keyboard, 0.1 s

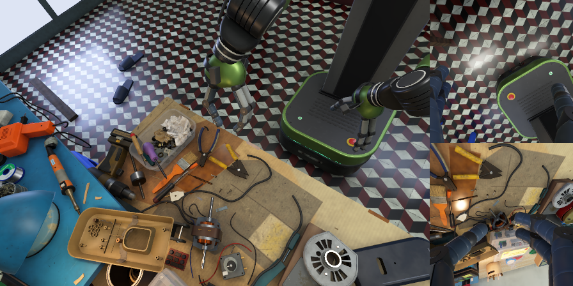R -34 437 307, -3 87 -50, 88 -21 -42, 35, tips 0 -27 145, 12 25 147, -12 25 147. L 306 633 393, -15 99 0, -26 -4 97, 126, tips 0 75 145, 12 -74 147, -12 -74 147. Camera 1299, -13 86 50, 99 15 0

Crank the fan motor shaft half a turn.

L> f10
